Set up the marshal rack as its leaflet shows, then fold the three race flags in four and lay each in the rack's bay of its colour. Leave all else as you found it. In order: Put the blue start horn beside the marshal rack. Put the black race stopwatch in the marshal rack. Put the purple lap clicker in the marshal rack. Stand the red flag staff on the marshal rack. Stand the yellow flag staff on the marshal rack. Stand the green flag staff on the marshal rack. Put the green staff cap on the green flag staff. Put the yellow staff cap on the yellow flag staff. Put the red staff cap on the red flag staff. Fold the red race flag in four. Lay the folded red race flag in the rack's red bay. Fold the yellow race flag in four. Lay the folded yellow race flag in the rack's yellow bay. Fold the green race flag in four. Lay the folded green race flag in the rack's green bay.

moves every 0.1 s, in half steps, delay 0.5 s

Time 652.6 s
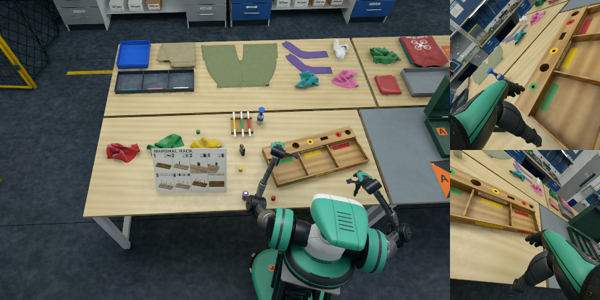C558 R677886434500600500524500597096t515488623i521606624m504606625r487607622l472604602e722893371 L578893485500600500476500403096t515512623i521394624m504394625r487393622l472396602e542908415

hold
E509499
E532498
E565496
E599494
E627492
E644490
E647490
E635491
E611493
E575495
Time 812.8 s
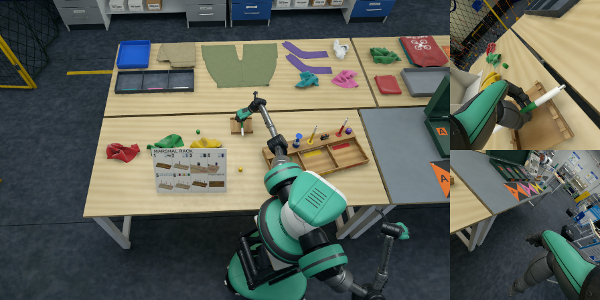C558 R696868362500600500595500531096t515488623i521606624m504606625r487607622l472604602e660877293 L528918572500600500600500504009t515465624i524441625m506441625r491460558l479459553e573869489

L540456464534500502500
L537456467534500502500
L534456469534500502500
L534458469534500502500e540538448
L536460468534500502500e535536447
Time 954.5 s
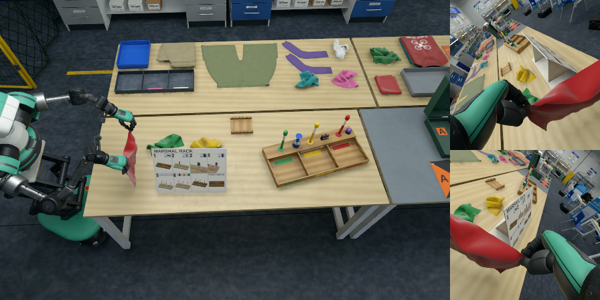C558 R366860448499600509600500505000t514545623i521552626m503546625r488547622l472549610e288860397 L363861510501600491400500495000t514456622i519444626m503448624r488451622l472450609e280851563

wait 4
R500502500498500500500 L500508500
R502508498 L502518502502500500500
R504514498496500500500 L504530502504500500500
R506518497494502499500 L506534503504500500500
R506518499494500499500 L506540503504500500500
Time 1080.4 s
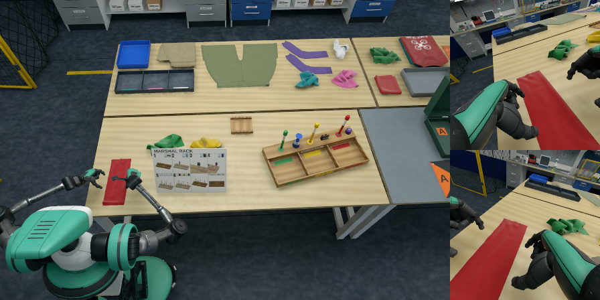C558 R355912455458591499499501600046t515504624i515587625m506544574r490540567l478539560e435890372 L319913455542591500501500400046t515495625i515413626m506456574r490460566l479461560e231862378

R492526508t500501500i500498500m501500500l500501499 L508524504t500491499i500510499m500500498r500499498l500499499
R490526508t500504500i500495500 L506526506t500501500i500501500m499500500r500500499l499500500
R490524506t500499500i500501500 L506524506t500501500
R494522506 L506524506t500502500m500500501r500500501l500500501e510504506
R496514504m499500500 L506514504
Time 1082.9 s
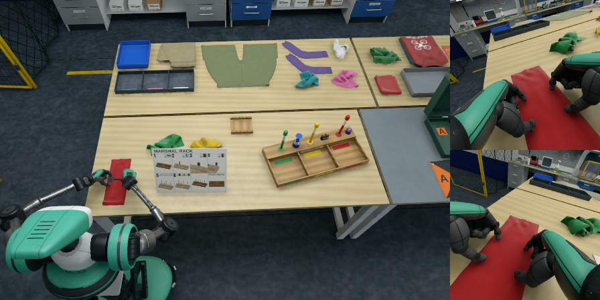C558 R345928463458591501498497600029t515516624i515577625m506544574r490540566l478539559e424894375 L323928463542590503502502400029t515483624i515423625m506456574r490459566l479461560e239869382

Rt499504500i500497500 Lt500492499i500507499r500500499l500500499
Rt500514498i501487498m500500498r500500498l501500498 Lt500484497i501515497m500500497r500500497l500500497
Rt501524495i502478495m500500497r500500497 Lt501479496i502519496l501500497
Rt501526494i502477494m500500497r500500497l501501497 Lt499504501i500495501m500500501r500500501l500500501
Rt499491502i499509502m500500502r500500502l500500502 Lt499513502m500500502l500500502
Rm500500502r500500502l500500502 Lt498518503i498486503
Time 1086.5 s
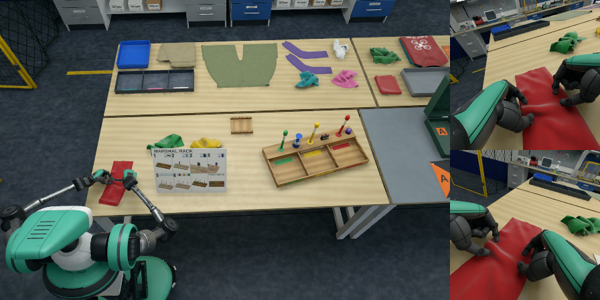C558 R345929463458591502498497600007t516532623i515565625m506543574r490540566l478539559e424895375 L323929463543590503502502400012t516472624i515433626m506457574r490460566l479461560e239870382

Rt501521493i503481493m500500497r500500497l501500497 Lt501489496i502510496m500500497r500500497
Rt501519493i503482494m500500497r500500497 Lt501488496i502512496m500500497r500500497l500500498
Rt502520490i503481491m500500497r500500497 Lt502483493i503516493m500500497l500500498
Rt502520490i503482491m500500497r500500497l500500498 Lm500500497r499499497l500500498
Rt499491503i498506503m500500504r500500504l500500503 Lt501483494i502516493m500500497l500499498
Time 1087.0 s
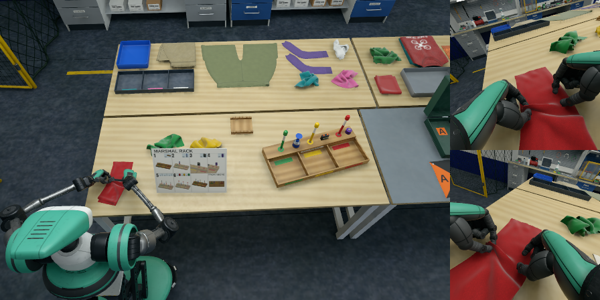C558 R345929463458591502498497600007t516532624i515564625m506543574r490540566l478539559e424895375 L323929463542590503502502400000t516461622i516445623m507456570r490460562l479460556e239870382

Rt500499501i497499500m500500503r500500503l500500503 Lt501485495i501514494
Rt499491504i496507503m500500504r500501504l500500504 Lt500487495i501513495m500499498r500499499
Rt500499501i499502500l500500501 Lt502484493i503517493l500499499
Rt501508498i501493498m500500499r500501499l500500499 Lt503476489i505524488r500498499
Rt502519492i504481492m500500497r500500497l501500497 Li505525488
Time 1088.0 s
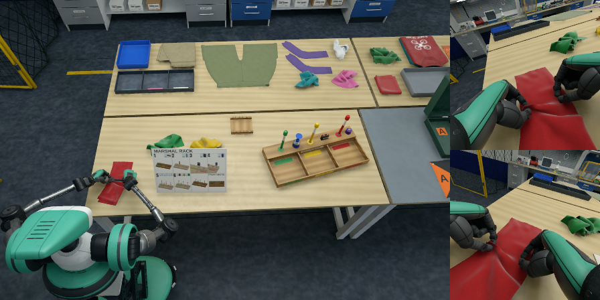C558 R345929463458591501498497600000t516542623i517554623m506543573r490541565l479539558e424895375 L323929463542590503502502400000t516460622i516445624m507455563r490457556l478458551e239870382

Rt502517493i503483492m500500497r500500497l500500497 Lt504469483
Rt501513495i502488495l501500497 Li506531482
Rt502516493i503485493m500500497r500500497l501500498
Rt500496502i499503502m500500504r499500503l500500503 Lt504468483
Rt500499502i499501502
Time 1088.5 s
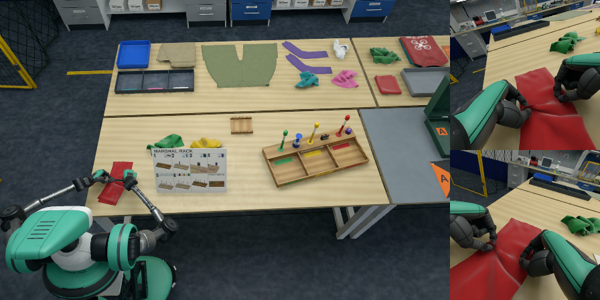C558 R345929463458591502498497600000t515542623i516555625m506543574r490540566l479539559e424895375 L323929463542590503502503400000t516460623i516445624m507455563r490457556l478458551e239870382

Ri497499501
Rt499502501i499495500
Rt499503501i500493499
Rt500503500i501493498
Rt500504499i501494498
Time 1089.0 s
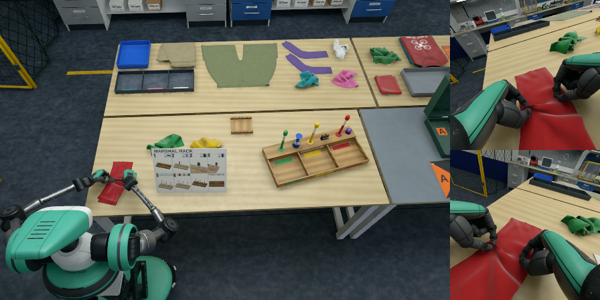C558 R345929463458591502498497600000t516543623i518555625m506543572r490540564l479539557e424895375 L323929463542590503502503400000t516460623i517445624m507455563r490457556l478458551e239870382

Rt502518493i504479492m500500498r500500499l500500499
Rt504533485i507468483m500500497r500500497l500500497
Rt505542478i509461476m500500497l501500497
Rm500500497r500500497
Rm500500497r500500497l501501498
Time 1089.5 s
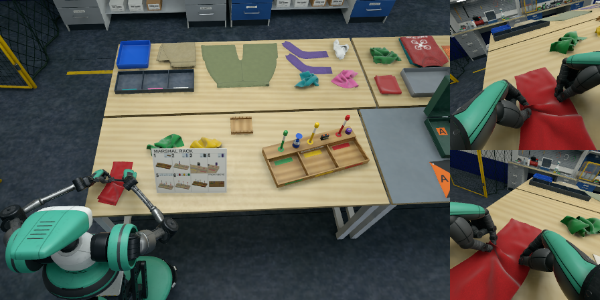C558 R345928463458591502498497600000t515543626i516553626m506543575r490540566l479539559e424895375 L323929463542590503502503400000t516459623i517445624m507455563r490457556l478458551e239870382

Rm500500497l501500498
Rm500500497r500500497l500500498
Rm500500497r500501497l500500498
Rm500500497l500500498
Rm500500497r500501498l500501498
Rm500500497r500501498l500501498
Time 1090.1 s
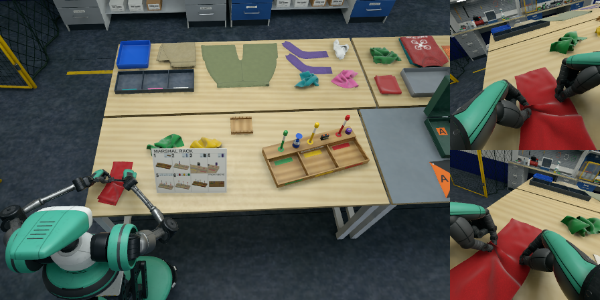C558 R345928463458591502498497600000t514544625i517551626m506544570r490540561l479540555e424895375 L323929463543590503502503400000t516459623i517445624m507455563r490457556l478458551e239870382

Rm500500497
Rm500501497r500501499l500501499
Rr500501499
Rr500501499
hold
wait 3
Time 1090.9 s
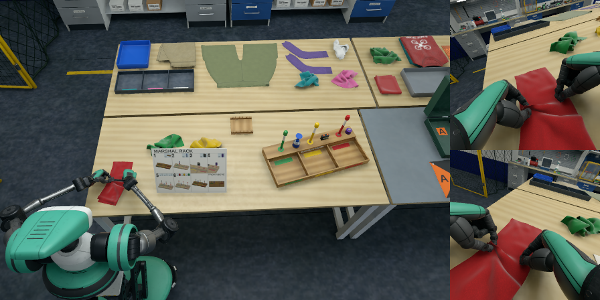C558 R345928463458591502498497600000t513544625i517551626m506545563r490542556l478541551e424895375 L323929463542590503502503400000t516459623i517445624m507455563r490457556l478458551e239870382

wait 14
Rt506539480
Rt505529486i506471484m500500502r500499502l500499501
Rt503508496i502491496m500499503r500498506l501499503
Rt501494499i499506500m500499509l501497506
Rt501493499m500499509l501498507
Rm500499507r500500502
Rt500494501r500500502
Rt500494501m500500501r500500502
Rt500492501i500504500r500500502l500500501
Rt499490501i499505500r500500502
Rt499490501r500500502
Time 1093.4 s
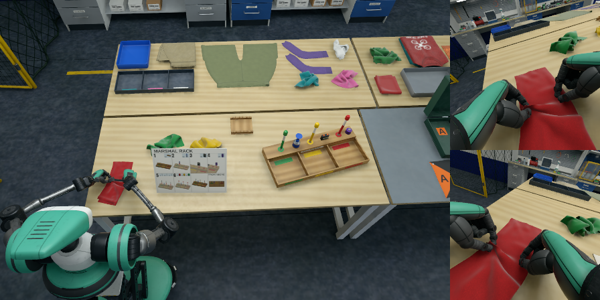C558 R346929463458591502498497600000t515541624i516555625m506544571r490541562l479539557e424895375 L323929463542590503502503400000t516459623i517445624m507455563r490457556l478458551e239870382

Rt498491501
Rt498491501i500503500
Rt498489501i500504500
hold
hold
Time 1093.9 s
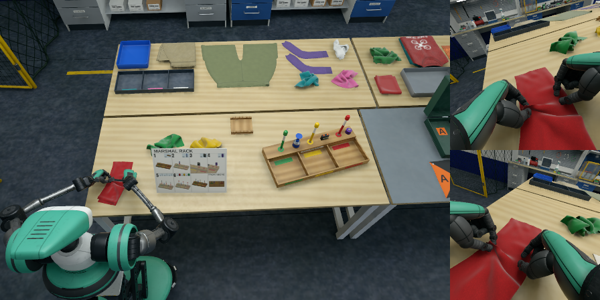C558 R346929463458591502498497600001t516535624i516559625m506543574r490540565l479539560e424895375 L323929463542590503502503400000t516459623i517445624m507455563r490457556l478458551e239870382

Rt498491500i500503500
Rt497490500i499505500
hold
hold
Rt498492500i500504500
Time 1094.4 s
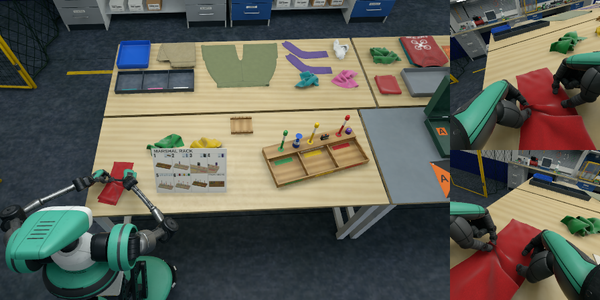C558 R345929463458591502498497600012t516527624i516564625m506544574r490540566l479539560e424895375 L323929463542590503502503400000t516459623i517445624m507455563r490457556l478458551e239870382

Rt497491500i500504500
hold
hold
Rt498492500i500504500
Rt498492500i500504500
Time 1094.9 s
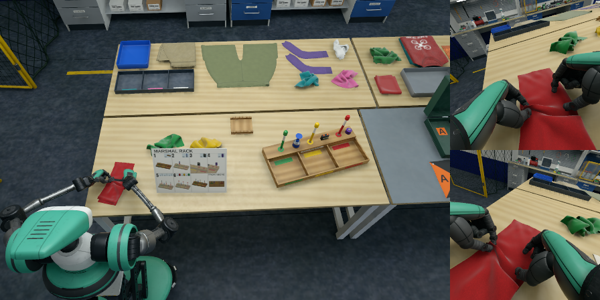C558 R345928463458591502498497600020t515521624i515569625m506544574r490540566l479539560e424895375 L323929463542590503502503400000t516459623i517445624m507455563r490457556l478458551e239870382

hold
hold
Rt498496501i500501500
Rt498497501
Rt498498501
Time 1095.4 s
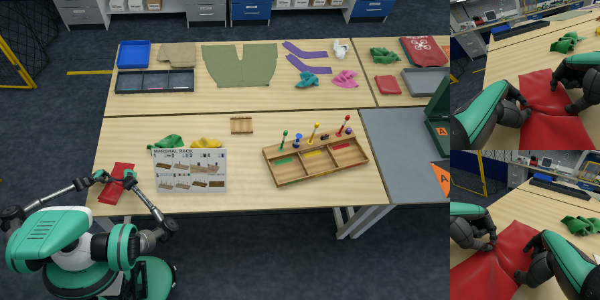C558 R345928463458591501498497600029t515515624i515575625m506544574r490540566l479539560e424895375 L323929463542590503502503400000t516459623i517445624m507455563r490457556l478458551e239870382

Rt498499500
Rt498499500
Rt498500500
R500498498t499500500i500501500
R500482498
R498474492502506504500t499498500i500502500
R497482478502516508500t501500500
R495496464502524512500
R497498462504528512500e501524456
R497498462504528512500e499524456
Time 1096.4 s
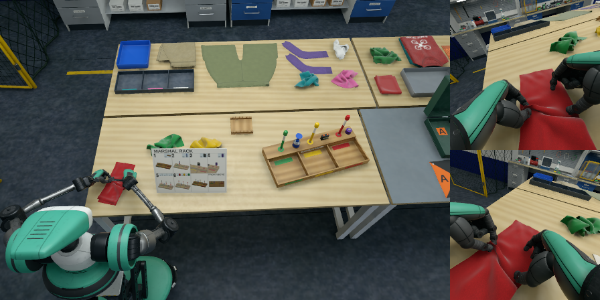C558 R345928463458591501498498600032t514514625i515578625m506544574r490540566l479539560e424894375 L323929463542590503502503400000t516459623i517445624m507455563r490457556l478458551e239870382

R495500462502528512500
R495506470502522510500
R496516484502512506500
R498524496
R500522502
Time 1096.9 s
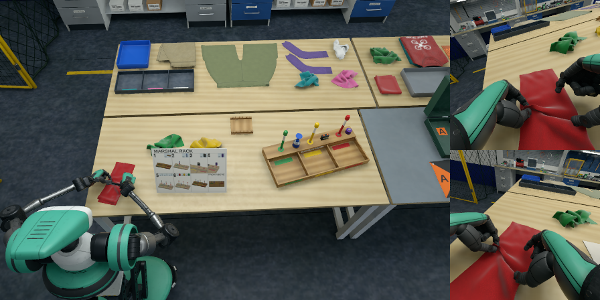C558 R345925456452587511515496599033t515513625i515579625m506544574r490540566l479539560e425898368 L323929463542590503502503400000t516459623i517445624m507455563r490457556l478458551e239870382

R500514502t500497500i500504500
hold
Rt499496500
hold
Rt499492500i500504500
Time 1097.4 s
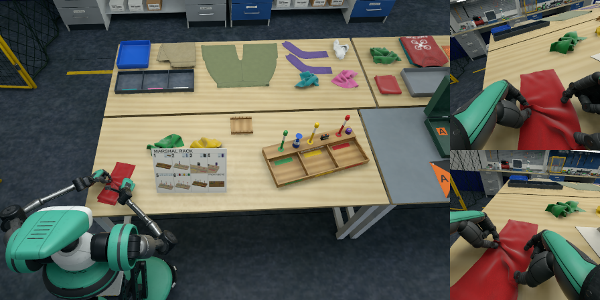C558 R344928452449584518528496596033t515514625i515579625m506544574r490540566l479539560e423902360 L323929463542590503502503400000t516459623i517445624m507455563r490457556l478458551e239870382

Rt498491499
Rt498491499
R498504498
Rt497491499i500504500
hold
Rt496492500
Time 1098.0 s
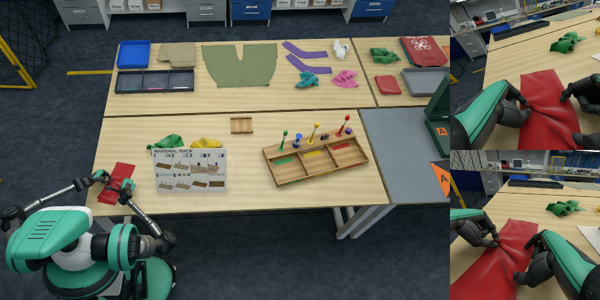C558 R344928452448584518528496596037t516511625i515584625m506544574r490540566l479539560e423903360 L323929463542590503502503400000t516459623i517445624m507455563r490457556l478458551e239870382

R500504500t497495500
Rt498493500i500504500
Rt497494499
Rt496491499i500506500
hold
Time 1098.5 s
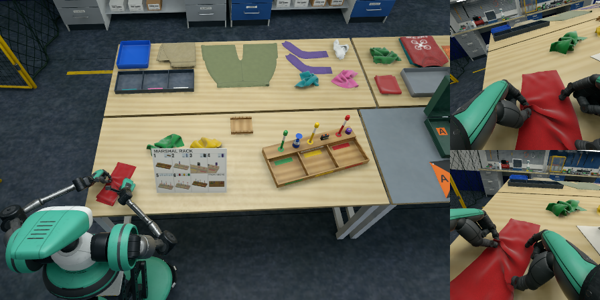C558 R344929452449584518528496596050t516502624i515590625m506544574r490540566l479539560e423903360 L323929463542590503502503400000t516459623i517445624m507455563r490457556l478458551e239870382

hold
hold
Rt497495498i500504500
Rt497496499
Rt497494497i500505499
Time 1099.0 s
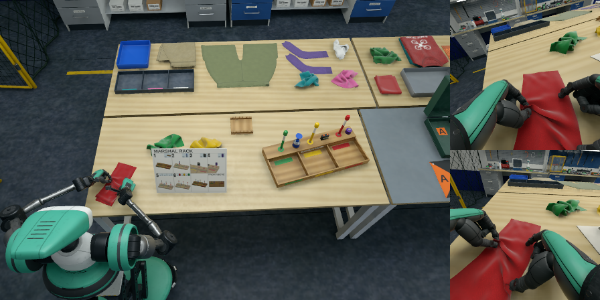C558 R344929452448584518528496596059t516495624i515595626m506544574r490540566l479539560e423903360 L323929463542590503502503400000t516459623i517445624m507455563r490457556l478458551e239870382

Rt498496498
hold
Rt500501501
Rt501502501
Rt501503501
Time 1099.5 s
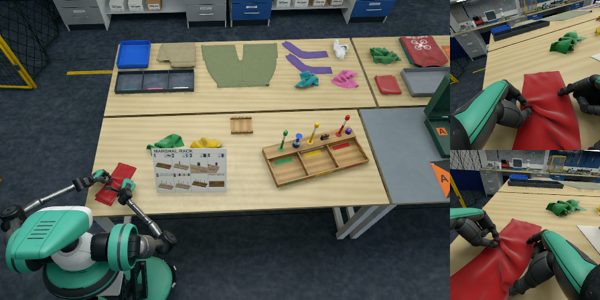C558 R344929452449584518528496596070t514488623i515601625m506544574r490540566l479539560e423903360 L323929463542590503502503400000t516459623i517445624m507455563r490457556l478458551e239870382

Rt501504501
Rt501504502
Rt501504502
R500496500t501507502i501496501
R500476500i500494502 Lt502477489i504524488m500500502r500501502l500501501
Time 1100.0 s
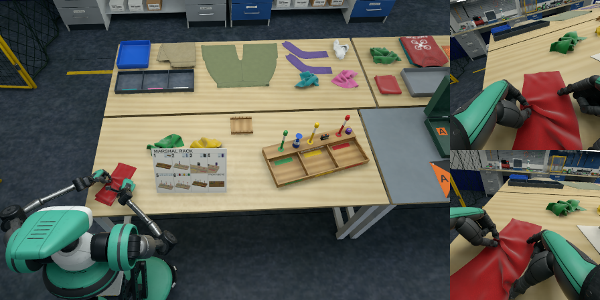C558 R344929452449584518527496596073t513485622i515603624m506544574r490540566l479539560e423903360 L323929463542590503502503400000t516459623i517445624m507455563r490457556l478458551e239870382

R500456502t500513503i500487503m500500498r500500498l500501498 Lt500494498i501508497m500501507r500502506l501501502
R504458512t500524502i500476502m500500497r500500497l501500497 Lt499511502i498492501r500502505l501502507
R507474522498500502500t500500499i500502499m500500501r500500501l501500500 Lt499508502i498494501m499501509r500502507
R507488528496502502500t500498498i500507498l500500502 Lt499515501i498488501r500501505l500501505
R505496528496502502500t500497498i500507498l500500502 Lt498511502i499495501m500500503l500501503
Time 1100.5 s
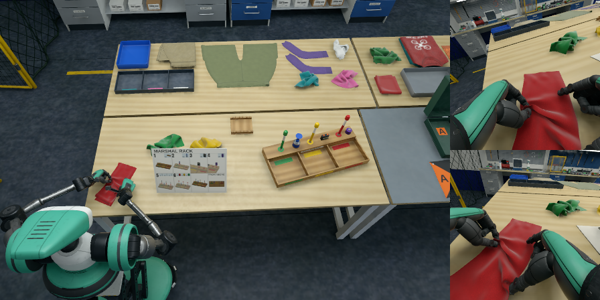C558 R344929451449584518527496596064t515493624i515601625m506544574r490540566l479539560e423903360 L323929463542590503502503400000t516459623i517445624m507455563r490457556l478458551e239870382

R505498526t500506499i500493499 Lt498516501i499493500m500500501
R507498526498502502500t500504499i500491499e500492518 Lt498512501i500498500
R507496528t500503500i500491500 Lt498517500i500493500
R507498528498502502500t500505500i500496500 L500500498t498520499i500490500
R507498528498500504500t500510500i500495500 L500482498t498518499
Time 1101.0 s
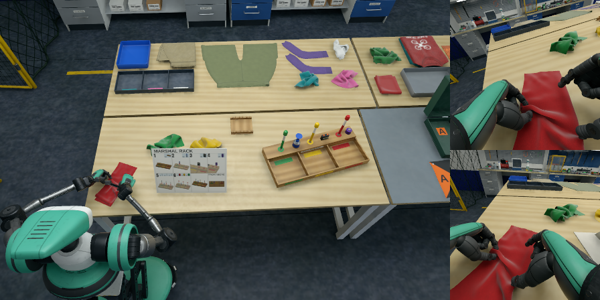C558 R345921456448584517528498596052t515502625i515594626m506543574r490540566l479539559e422901364 L323929463542590503502502400006t516467624i515436625m506457574r490460565l479460558e239870382

R509498526498500502500t500510500i500493500 L500464496500502500500t498508499i500499500
R509496526498502502500t500510500i500489500 L502464478498512500500t499494500
R507496524498502502500t500503500i501494500m500500499r500500499 L501480454496522500500t501498501i500503500
R505498524498502502500t501516497i502483497m500500497r500500497l500500498 L497492442494528500500t501493501i500505500
R505496526498502502500t500501500i500496500m499500500r500499500l500500499 L495494440494530500500t501490501i500508500
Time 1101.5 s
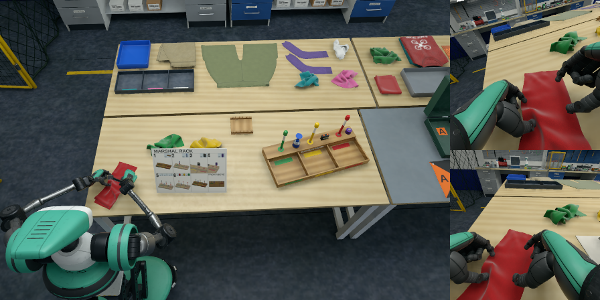C558 R346921463447583516529500596038t515510625i515582626m506544575r490540566l479539560e421900368 L323928463542591503502502400031t515487624i515426625m506457574r490460566l479461560e239870382

R505496526t499505500i499493500m500500501r500500501l500500501 L495494440494530502500t500488500i500508500
R509498528498502502500t499505501i499498501l500500501 L497494438494530502500t500488500i500507500e476472485
R509498526498502502500t499510500i500491500 L499496438492530502500t500489500i500506500
R505498526496502500500t500504500i500495500 L497496444492528500500t500496500i500506500
R487504524494500492500t500504500i500495500 L497502464494520500500t500496500i500506500
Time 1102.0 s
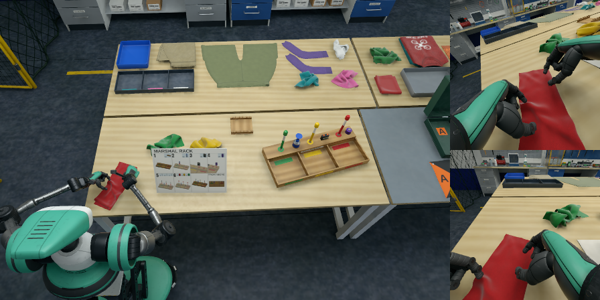C558 R348920469445582515530503595014t516526624i516566624m506544573r490540565l479539559e420898372 L323923453542591494488499401030t515487624i515429626m506457574r490460566l479461560e234865380

R468510521492500484500t500503500i500496500 L498508484t500495500i501505500
R456514521493500478500 L500510498
R456512519493500478500i500497499 L500508500t500495500
R472506511496500484500t501509498i502491497m500500498r500500498l500500498 L500504500t500494500
R490502504t500501500i500500501m499500500r499500500l501500500 L500502500t500496499i500504499
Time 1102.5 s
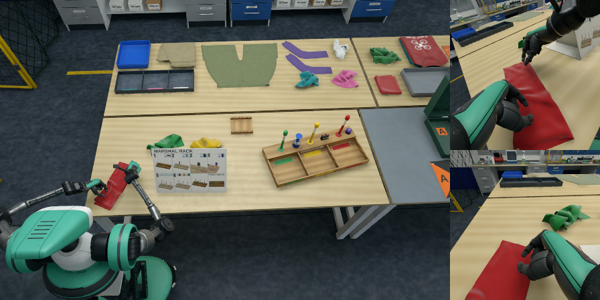C558 R350920476445582514532505595005t515532624i516560625m506544574r490540566l479539560e418896377 L322922438538590480464494407009t515472625i515439626m506457574r490460566l479461560e228860376

Rt500502499i500499500l501500500 Lt501492497i501509497m500500498r500500498l500499498
Rt501507498i501494498m500500498r500500498l500500499 Lt500499500i500499500m500499500r500500501l500499500
Rt500499501i500502500m500500501r501500500l500500501 Lr500500501
R484502512i499504501l500500501 L482500496i499496501l500500501
R457506535 L450502487m500500501
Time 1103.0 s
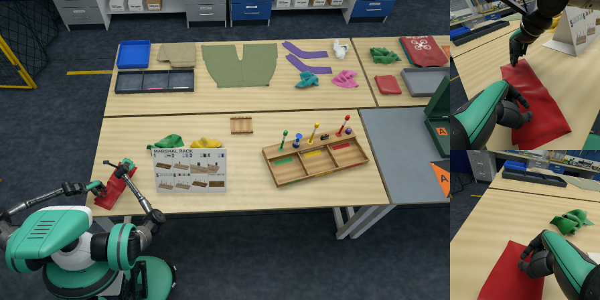C558 R341923480458590509532506595000t515539624i517552624m506544573r490540565l479539559e407892386 L321924437537590478462493408000t515465625i516443626m506457574r490460566l479461560e228860375

R449512541 L438510485
R469522523r499500500 L460522491
R492528506 L488526496
R504524502e502500500 L502522500
R502512502 L502512500
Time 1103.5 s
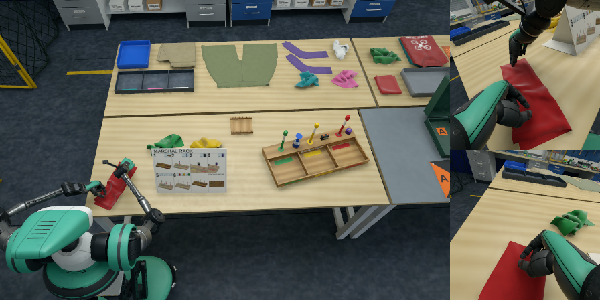C558 R340924482458590509532506595000t515538624i516555625m506543574r491540566l479539560e405892386 L319924437537590478462493408000t515463624i516444625m506456574r490460566l478460560e227860375

hold
R500504498 L498504496
L498502492
Ri500502501 L498502486i500499501
L498502484
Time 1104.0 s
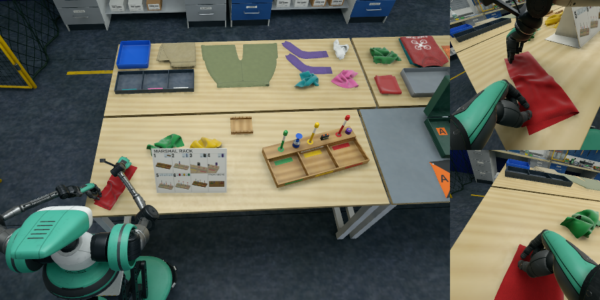C558 R334929487458590509532506595000t515537625i516555625m506543575r490540566l479539560e398889390 L313929435537590478462494408000t515463625i516444625m506456574r490460566l478460560e224859370

Rt500501499 L496502486i500499500
Ri499503501 L498504486500500500500
Ri499503500 L498502486
Rt500499500 L498502486
L498502488
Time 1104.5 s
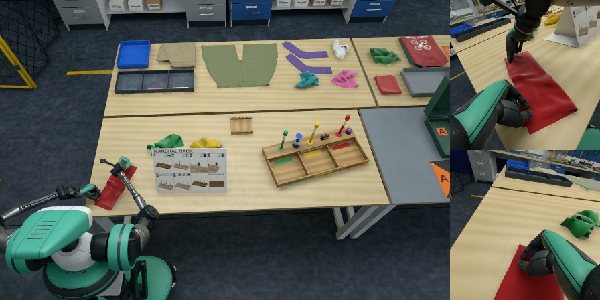C558 R334929486458590509532505595000t515537625i516555625m506543575r490540566l479539560e398889390 L312929433537590478462494408000t515463624i516444626m506456574r490460566l478460560e223859369

Ri499503501
Rt500502500i500499500m500500499
Rt501507498i501494498m500500497r500500498l500500498 Li500501500
Rt501511496i502490496r500500497
Rt500508497i501492497m501500497l501500497
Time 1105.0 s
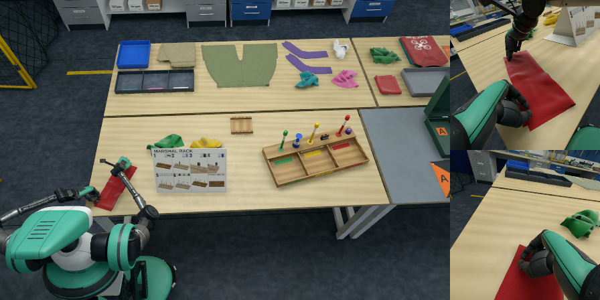C558 R334929486458590509532505595000t515538624i516556625m506544575r490540566l479539560e398889390 L312929430537590479462494408000t515463624i516443626m506456575r490460566l478460560e222858366

Rt500505499i501496499m501500497r500500497l501501497
Rt500502500i500498500m500500497r500500497
Rt500499500i500501500m500500497l500500498 L500502498
Rt499500500m500500497r500501498l500500498 L500502492
R500492502 L500494488
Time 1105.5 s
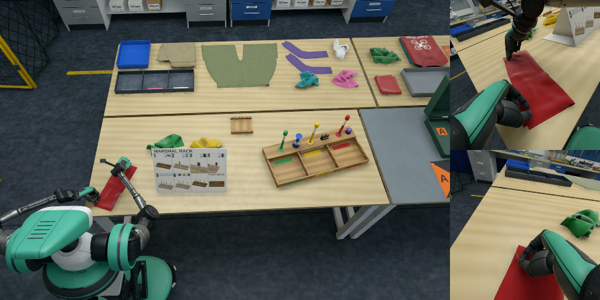C558 R334929486458590509532505595000t516542623i517551623m506544572r490540564l479539558e398889390 L312929430537590479462494408000t515463624i516443626m506456575r490460566l478460560e222858366

R500474502m500500499 L500474490
R510462492t500501500m500500501r500501500l500500501 L502464508t500503500i499498500
R531472471504500502500t500498501i499502501m500500502r500500502 L501472536502496498500i499497500
R547486453506500502500t500492501i499508501r500500504l500500502 L507486556504494496500t500504500i499495500e513500528
R555492449506500502500t500489501i499510501m500500502r500500504 L507492564504494494500t500505500i499495500
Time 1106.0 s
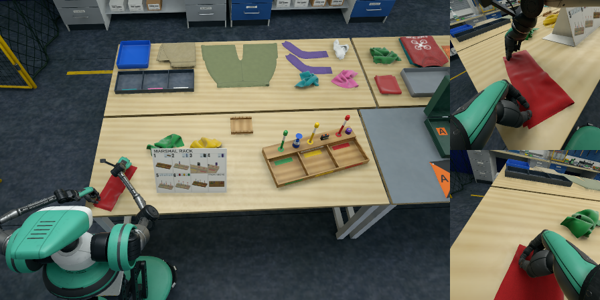C558 R334929486458590509532506595000t516541623i517552624m507544568r490540560l479540554e398889390 L312929429537590479462494408000t515463624i516443626m506456575r490460566l478460560e222858366

R555488449506500504500t500493501i499507501m500500502r500501503l500500502 L509494566504494494500
R555490449506500504500t500491500i499508500m500500502r500500502 L507496564504494494500t500507500i500493500
R541492447506498502500t500496500i499504500m500500502l500500502 L509496556506494496500t500503500i500496500
R515496448504498498500t500492500i499508500m500500502r500499501 L513498542t500507500i500492500
R493500450502500496500t500498500i500503500m500500502r500499501e519510474 L517500528504498500500t500502500i499497500
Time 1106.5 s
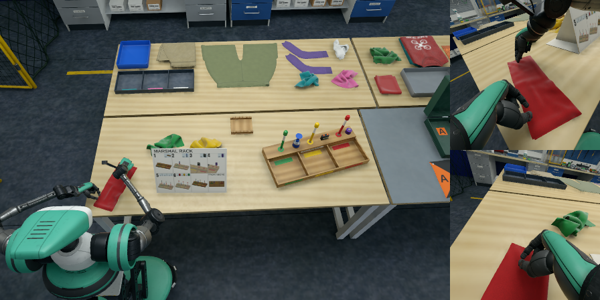C558 R341923480458590512532503595000t515537624i516557625m507544569r490541562l478540556e405892387 L312923436540590481464496407003t515466624i516440626m506456575r490460566l478460560e222857367

R481504452502500494500t500493500i500507500m500500502l501500501e508508480 L519502524504500502500t500507500i499493500
R481506450502500494500t500497500i500503500e507510478 L519502524504500502500t500503500i500498500
R481506448502500496500t500492500i500508500 L519502526504500502500t500508500i500493500
R485506448502500496500t500493500i500507500l500499501 L519504524504500502500t500507500i500493500
R485506450502500496500 L521504524504500502500
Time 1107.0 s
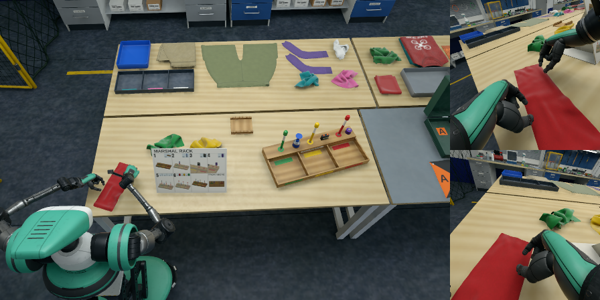C558 R350921468457589516532499595015t515526625i515568625m507544572r490541565l478540558e419897375 L315922450543589485468500405015t515474625i515432626m506456575r490460566l478460560e227859375

R487508460502500496500i500502500 L518506520504500502500t500501500i500499500
R491514478 L512508512t500501500i500500499
R494516494 L504512504i500501500
R498520502 L502516502
R498516502 L502514500
